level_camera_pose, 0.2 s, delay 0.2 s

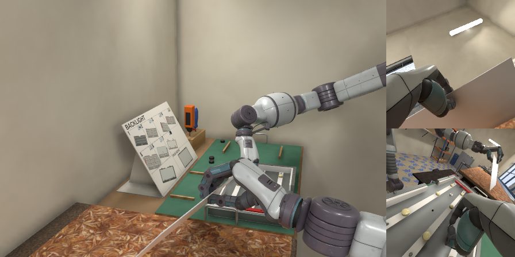R 215 578 1258, 0 100 0, -5 0 -100, 0, tips 24 43 133, 27 71 136, 9 56 81. L 37 349 697, -73 50 47, 42 87 -27, 0, tips 22 -46 152, 30 -62 153, 5 -63 152. Base. Camera 599, 0 28 96, 100 1 0
R554644565500600500495500400000t500500500i500500500m500500500 L509587424427550547542587473000t500500500i500500500m500500500 B500500500

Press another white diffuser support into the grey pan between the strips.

Rt501504498i500498499m500499500 Lt503475490i499521489m501509495
